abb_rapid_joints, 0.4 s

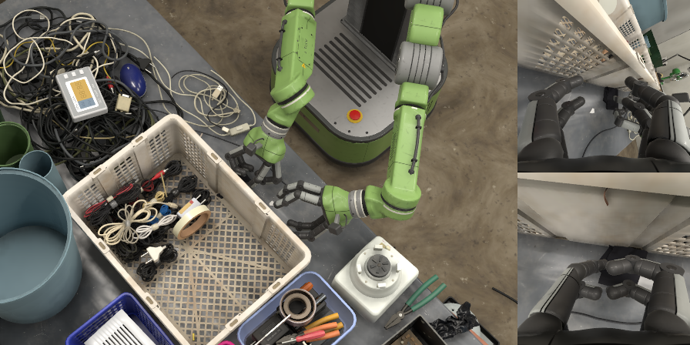R joints -43 41 7 47 136 70 -72, 659 227 41, 66 13 -74, 20 -98 0, 0, tips 0 0 147, 18 11 108, -18 11 108, -18 -11 108. L joints 38 12 45 32 97 -96 88, 650 357 91, 70 -61 -38, -13 -63 77, 60, tips 18 38 147, 18 -38 147, -18 -38 146, -18 38 146. Torso joints 516. Camera 1145 805 1795, -28 -30 -91, -75 66 1
T_ROB_R: MoveAbsJ [-43.4,41.2,7.0,46.6,136.4,70.1,-71.7], vmax, fine, tool0;
T_ROB_R: g_MoveTo 0.0;
T_ROB_R: Set_thumb [0.3,-0.2,146.7];
T_ROB_R: Set_index [18.4,11.1,108.4];
T_ROB_R: Set_middle [-18.4,11.0,108.3];
T_ROB_R: Set_ring [-18.4,-10.9,107.8];
T_ROB_L: MoveAbsJ [38.4,12.1,45.3,31.9,96.7,-95.9,88.3], vmax, fine, tool0;
T_ROB_L: g_MoveTo 59.6;
T_ROB_L: Set_thumb [18.3,37.9,146.7];
T_ROB_L: Set_index [18.4,-37.7,146.8];
T_ROB_L: Set_middle [-18.4,-37.8,146.2];
T_ROB_L: Set_ring [-18.4,37.7,146.5];
Set_torso [516.0];

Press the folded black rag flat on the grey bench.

T_ROB_R: MoveAbsJ [-43.9,45.8,2.2,41.4,131.0,61.7,-59.5], vmax, fine, tool0;
T_ROB_R: Set_thumb [0.1,-0.9,146.8];
T_ROB_R: Set_index [18.4,11.2,108.3];
T_ROB_R: Set_middle [-18.4,11.1,108.2];
T_ROB_R: Set_ring [-18.4,-11.0,107.7];
T_ROB_L: Set_thumb [18.3,38.1,146.7];
T_ROB_L: Set_index [18.4,-38.1,146.8];
T_ROB_L: Set_middle [-18.4,-38.1,146.2];
T_ROB_L: Set_ring [-18.4,38.1,146.5];
